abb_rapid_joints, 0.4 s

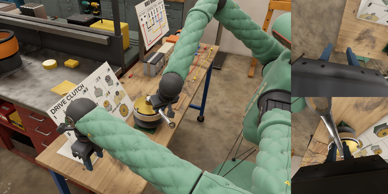R joints 134 -17 -106 91 -63 84 136, 534 362 166, 32 -29 -90, 64 76 -1, 20. L joints -2 105 12 97 105 -97 10, 611 724 198, 0 0 -100, 0 -100 0, 46. Torso joints 505. Base. Camera 253 1045 807, 36 -70 -61, -90 -44 -2
T_ROB_R: MoveAbsJ [133.8,-16.8,-106.3,91.2,-63.0,83.9,136.2], vmax, fine, tool0;
T_ROB_R: g_MoveTo 19.9;
T_ROB_L: MoveAbsJ [-1.8,104.5,11.8,96.8,105.4,-97.4,9.7], vmax, fine, tool0;
T_ROB_L: g_MoveTo 46.1;
Set_torso [505.2];
Set_base [0.0,0.0,0.0];

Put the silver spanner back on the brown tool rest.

T_ROB_R: MoveAbsJ [134.1,-15.7,-105.4,93.4,-64.3,82.2,135.2], vmax, fine, tool0;
T_ROB_R: g_MoveTo 0.3;
T_ROB_L: MoveAbsJ [-1.7,104.5,11.8,97.0,105.4,-97.4,9.9], vmax, fine, tool0;
Set_base [0.1,0.2,0.0];
